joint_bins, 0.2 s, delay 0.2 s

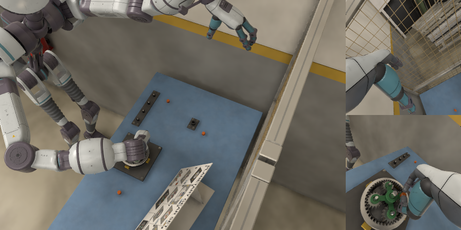R joints 91 37 -74 83 108 -76 -71, 724 -95 61, 1 1 -100, -34 94 0, 4, tips 25 40 133, 27 72 136, 9 56 79. L joints 127 8 -35 42 22 -100 15, 952 189 669, 7 17 -98, -98 -15 -10, 119, tips 21 14 152, 30 -130 154, 6 -130 154. Torso joints 483. Camera 1253 -597 1458, -31 45 -84, 83 56 -1

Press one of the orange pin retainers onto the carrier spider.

127 128 128 127 128 128 127 0 128 129 128 128 127 127 128 128 128 128 128 128 127 128 128 128 255 128 128 128 128 128 128 128 128 128 128
